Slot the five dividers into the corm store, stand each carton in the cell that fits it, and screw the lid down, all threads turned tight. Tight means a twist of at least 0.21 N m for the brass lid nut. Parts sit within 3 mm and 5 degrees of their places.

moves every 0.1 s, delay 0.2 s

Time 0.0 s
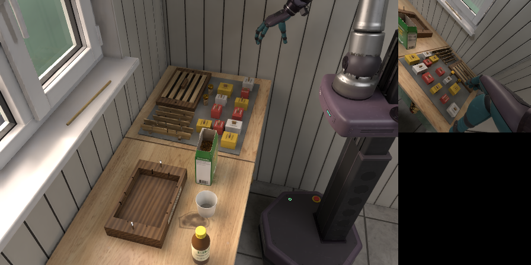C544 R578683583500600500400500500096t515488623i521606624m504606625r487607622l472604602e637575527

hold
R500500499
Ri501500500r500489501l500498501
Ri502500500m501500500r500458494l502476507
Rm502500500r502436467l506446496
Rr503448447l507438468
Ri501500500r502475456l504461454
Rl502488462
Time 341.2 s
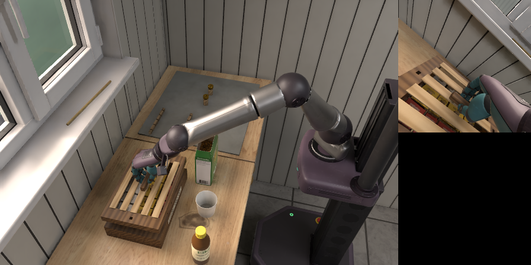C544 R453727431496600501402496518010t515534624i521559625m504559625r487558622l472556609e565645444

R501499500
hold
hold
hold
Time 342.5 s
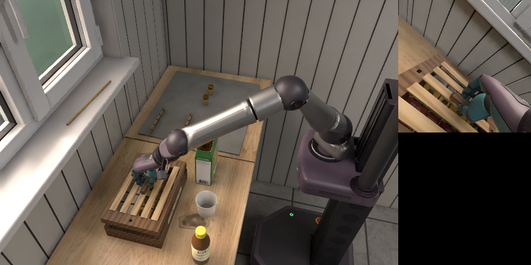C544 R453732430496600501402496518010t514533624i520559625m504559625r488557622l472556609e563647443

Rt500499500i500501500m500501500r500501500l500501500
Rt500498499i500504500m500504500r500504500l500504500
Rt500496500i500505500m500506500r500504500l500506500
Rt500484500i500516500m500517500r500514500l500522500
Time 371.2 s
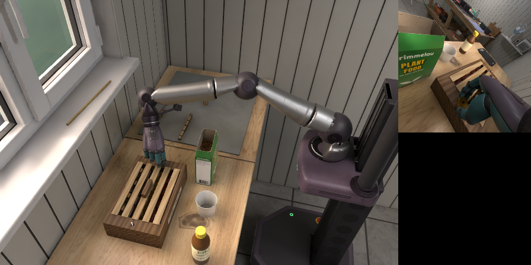C544 R462738463500600500518500402022t515526624i524563625m506564625r490540566l479539560e541677494

Rr500500497l501500497
Rr500500497l501500497
hold
Rr500500497l500500498
Rr500500497l500500498
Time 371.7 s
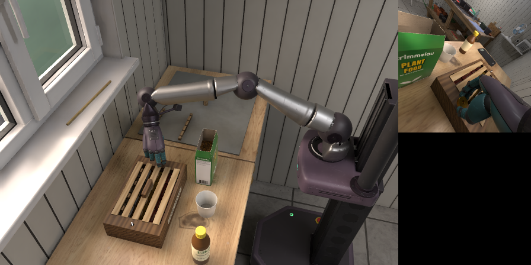C544 R462738463500600500518500402021t515528624i523563625m507564625r490540562l479539556e541677494

R501499500
hold
Rr499501498l500501499
hold
hold
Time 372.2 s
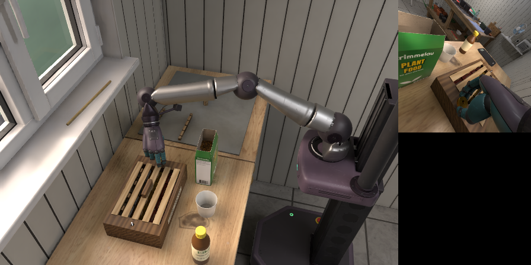C544 R462738463500600500518500402021t515527625i524563625m507564625r490540558l479540552e541677494

R501499501500509501500r500501499l500501499
R501499501500519501500
R501499501500528501500
R501499502499532500500r500502499l500501499
R501499502499536500500
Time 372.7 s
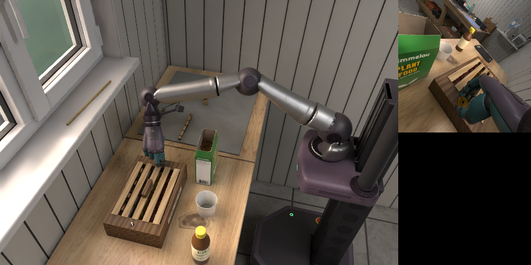C544 R462738463500600500506500400020t515527625i524563625m507563625r490541557l478541551e543674496

R501498502500540500500
R501498502500544501500
R501498502500547501500
R501498502500550501500t501511497i499494498m499494498
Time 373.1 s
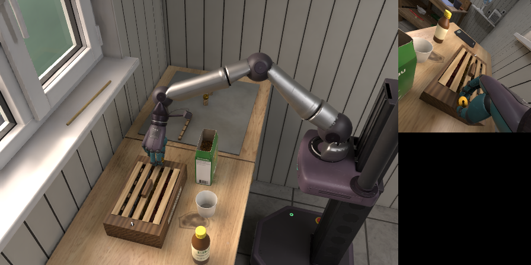C544 R462738463501600500464500407020t515528624i524563626m507563625r490543556l478542551e551662501

R500498502500552501500t501512497i499493498
R500497501500548501500t501513497m500493498
R500497501500543501500t500510497i499494498m500494498
R501498500500536500500t500508498m500495499
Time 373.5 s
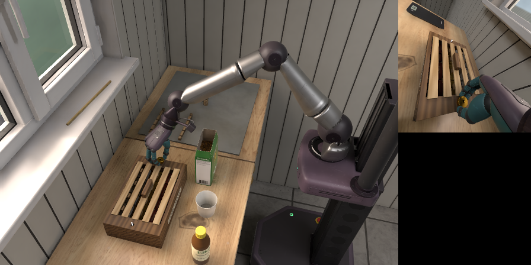C544 R462738463501600500419501441020t515528624i524563625m506563625r490543556l478542551e560648495

R501498500501531500500
R501498500501528500500t501509498i499495499
R501498501501526501500m500496498
R501498501500524501500
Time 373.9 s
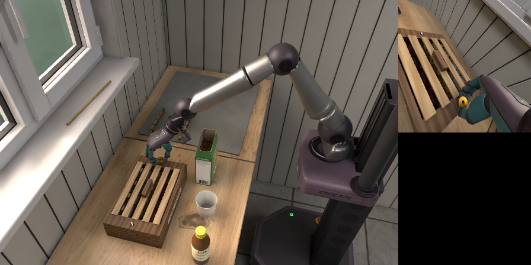C544 R462738463501600500402501479020t515528624i524563625m506563626r490543556l478542551e564641478

R501498500500524500500
R501498500500524500500
R501498500501525500500
R501498500501526500500
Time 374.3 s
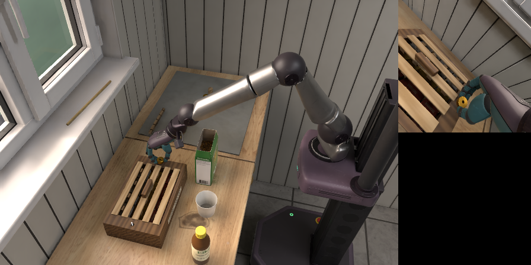C544 R462738463500600499400500508020t515528624i524563626m506563625r490543556l478542551e565640463

R501498500501529500500t502511497i499494498m500495498
R502498499500533500500t502512497
R502498499500538500500t502513497i498493498m500494498
R502499499500545500500
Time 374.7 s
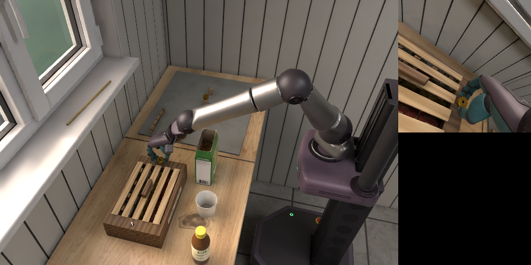C544 R462738463501600500408501538020t514528624i524563625m506563625r490543556l478542551e566643446

R502499499501551500500e489549449
R503500499501553500500m500493497
R503500499501552500500
R502500500500549500500
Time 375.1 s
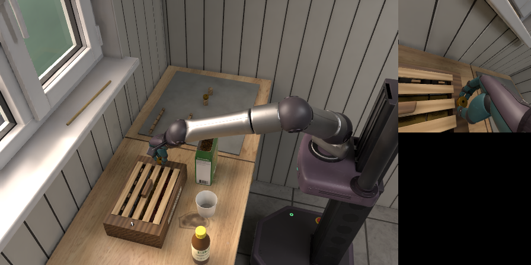C544 R462738463500600500439500579020t514529624i524563626m506564626r490543556l478542551e564654429

R502500501500545500500
R502500501499541499500
R502500501499537499500
R502500501499534499500
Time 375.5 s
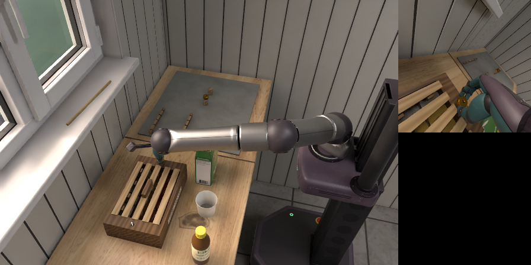C544 R462738463499600501484499599020t514529624i524564626m506564626r490543556l478542551e557670424

R501500500499530499500
R501500500499520499500t503511497i499491497
hold
R502500500500503500500
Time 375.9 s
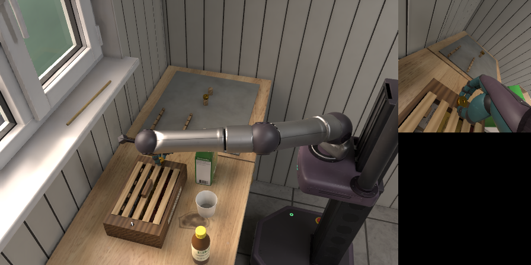C544 R462738463500600501529499596019t514529624i524564626m506564626r490543556l478542551e547680432

hold
hold
hold
R501499500t501506499i499495499m500496499
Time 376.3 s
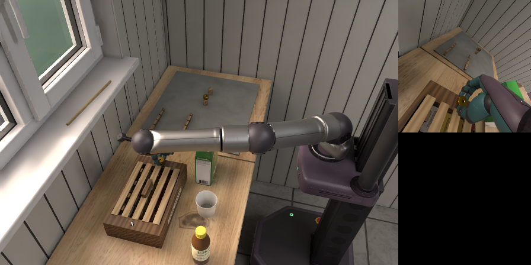C544 R462738463500600501534499594019t515529624i525564626m506564625r490543556l478542551e544682435

R501498500499497500500t499500500i500500501m500500501
R501497500499486500500t500498500i500502500m500502500
R502496500499472500500t500496500i500504500m500504500
R503496500499455500500t500489500i500510499m500510499r500499502l500499501
R503496500500443500500t500486500i500517499m500517499r500497503l501497503
R503497501500434500500i499512499m500514499r500498506l500499504
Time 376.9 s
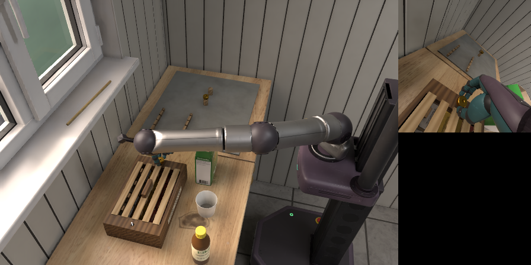C544 R462738463500600500522500597024t515527624i525566626m506567626r490543556l478542551e547679431

R502497501501431500500m500506500r500499504l500499503
R501497501500429501500i499500500r500500503l501499506
R501498501500430501500m500498500r500500502
R501498501500435501500r500500502
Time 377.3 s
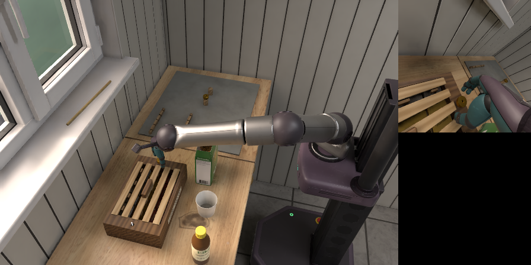C544 R462736463501600499455501590052t515514624i524581625m506582625r490540561l478540554e561661425

R501497501500441502500r500500502
R501496500500448502500r500500502
R501496501500452502500r500500502
R502497501500454502500r500500502
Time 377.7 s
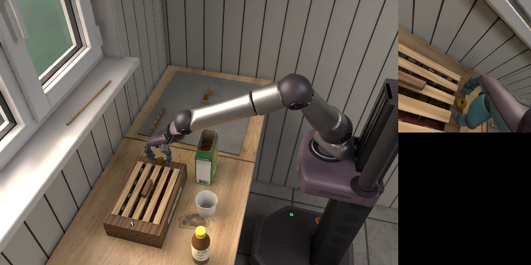C544 R462737463502600499406502535052t515513624i524580625m506580625r490540563l479539559e566643446

R502497502500453502500
R502498502499447501500e488517583
R502498503499440501500
R502499503498433501500
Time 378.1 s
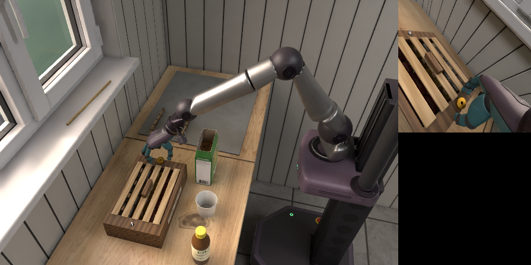C544 R462736463502600501402502482052t515513624i524580625m506580625r490540566l479539559e564640473

R502500503498430502500
R502501502498430501500t500505500i500498500m500498500r500500499
R502502501498432501500i500495500m500495500r499500500
R502503500499440500500t500505500m500495500
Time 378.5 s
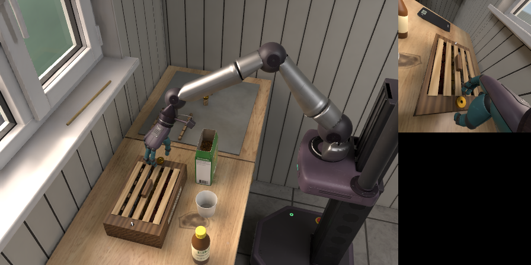C544 R462736464501600501438502422052t515513624i524580625m506580625r490540566l479539559e557651496

R502504499499450500500t500504500i500495500m500495500r500500501
R502503499500468500500t500504500i500495500m500495500
Rt500504500i500495500m500495500
R502500500500494500500t500504500i500495500m500495500
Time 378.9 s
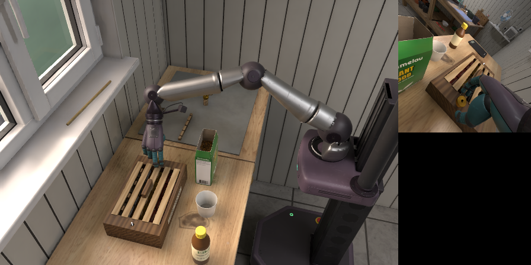C544 R462737464500600500503500400042t515518624i524575625m506575625r490540566l479539559e544671497

Rt500504500i500495500m500495500
Rt500504500i500495500m500495500
Rt500505500i500495500m500495500
Rt500505500i500495500m500495500
